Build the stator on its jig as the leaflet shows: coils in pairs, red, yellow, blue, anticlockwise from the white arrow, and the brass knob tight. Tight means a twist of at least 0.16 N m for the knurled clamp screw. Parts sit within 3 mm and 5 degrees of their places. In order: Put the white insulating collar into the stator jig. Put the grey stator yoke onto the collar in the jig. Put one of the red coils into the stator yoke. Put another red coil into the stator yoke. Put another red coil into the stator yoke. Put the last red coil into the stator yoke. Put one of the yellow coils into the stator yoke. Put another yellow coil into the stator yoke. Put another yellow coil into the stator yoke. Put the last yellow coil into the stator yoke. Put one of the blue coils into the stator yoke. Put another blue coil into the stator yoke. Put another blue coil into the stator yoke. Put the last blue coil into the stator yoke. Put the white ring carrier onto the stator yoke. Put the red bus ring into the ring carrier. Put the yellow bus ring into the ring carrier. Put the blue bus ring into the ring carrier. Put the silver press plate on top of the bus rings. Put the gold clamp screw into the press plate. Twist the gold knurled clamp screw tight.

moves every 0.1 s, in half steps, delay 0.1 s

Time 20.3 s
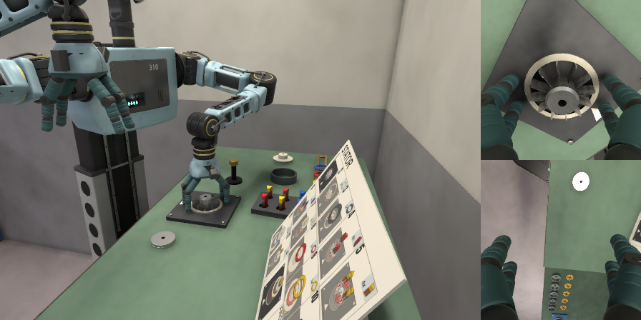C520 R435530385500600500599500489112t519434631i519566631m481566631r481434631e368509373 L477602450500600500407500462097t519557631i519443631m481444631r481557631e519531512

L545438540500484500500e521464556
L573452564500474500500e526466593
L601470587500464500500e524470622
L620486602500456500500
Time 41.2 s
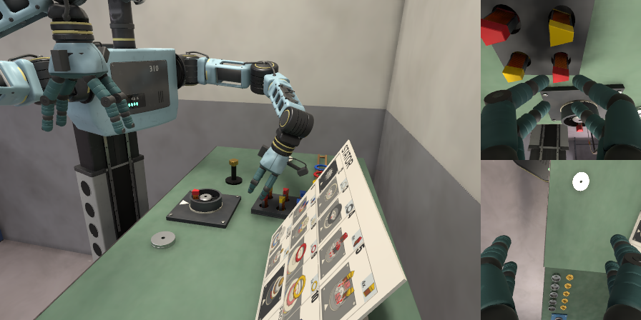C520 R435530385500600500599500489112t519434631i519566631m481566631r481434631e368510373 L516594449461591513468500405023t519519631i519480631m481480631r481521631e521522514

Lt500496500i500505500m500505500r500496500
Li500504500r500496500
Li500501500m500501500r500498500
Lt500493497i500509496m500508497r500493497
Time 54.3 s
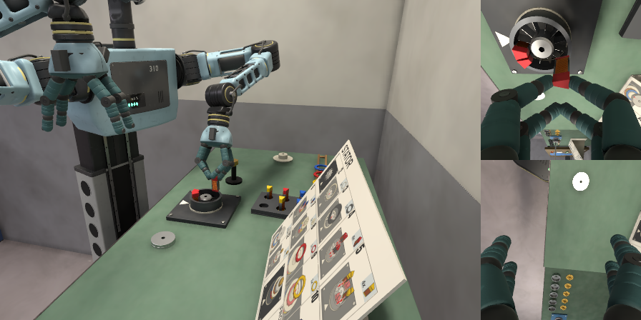C520 R435530385500600500599500489112t519434631i519566631m481566631r481434631e368509373 L484580444490591460597500476013t518515630i519485631m481495627r481506627e523507530

L497502506
L496506506
L496514506
L497522506
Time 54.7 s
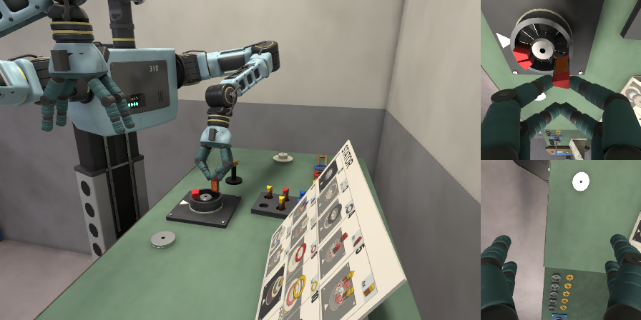C520 R435530385500600500599500489112t519434631i519566631m481566631r481434631e368509373 L483581444490591460597500476013t518515630i519485631m481495627r481506627e523507530

L498530504
L500536504
L500540502
L500542502
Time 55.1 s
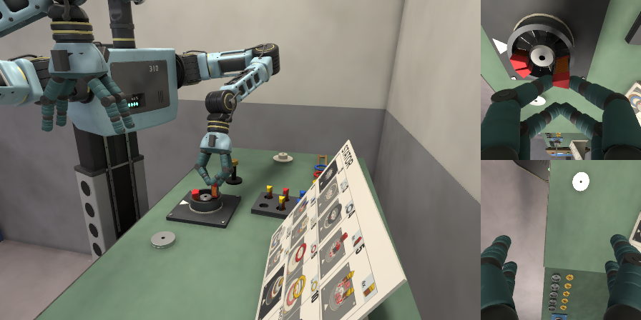C520 R435530385500600500599500489112t519434631i519566631m481566631r481434631e368509373 L483585444490591460597500476013t518515630i519485631m481495627r481506627e523509529

L500538502
L498534504
L498522504
Li500524488r500487493
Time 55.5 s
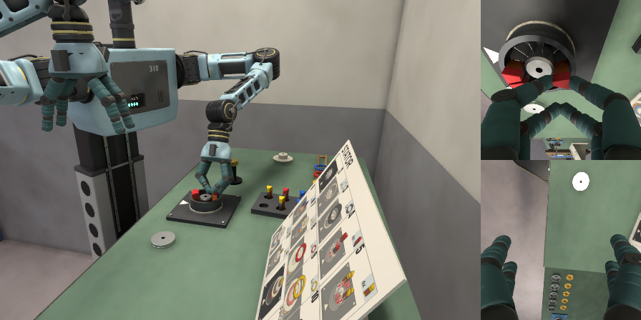C520 R435530385500600500599500489112t519434631i519566631m481566631r481434631e368509373 L483592444490591460597500476013t518515630i519485631m481495627r481506627e524513528

hold
hold
hold
Lt500493498i500513495m500507497r500493497
L500498502t500499500i500499500m500501500r500501500
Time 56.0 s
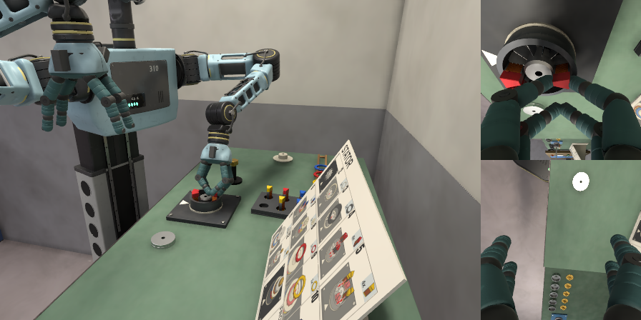C520 R435530385500600500599500489112t519434631i519566631m481566631r481434631e368509373 L483593444490591460597500476013t518515630i519485631m481495627r481506627e524514528

Lt500502500i500498500m500498500r500502500
L500498502t500504500i500496500m500496500r500504500
Li500497500m500496500r500503500
Lt500503500
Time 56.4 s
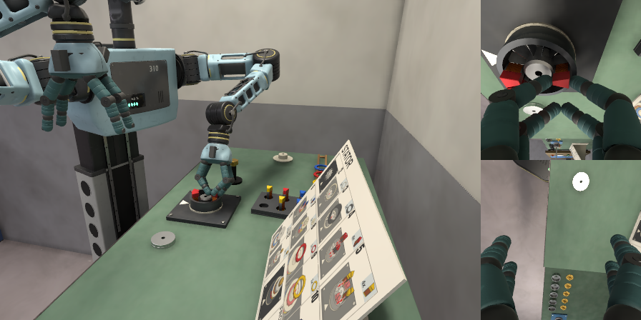C520 R435530385500600500599500489112t519434631i519566631m481566631r481434631e368509373 L483593444490591460597500476020t518518630i519482631m481492628r481509628e524514528

hold
hold
L500484502i500499500m500494502r500506502
L506470504500496500500t500501500i500498499m500491502r500509502
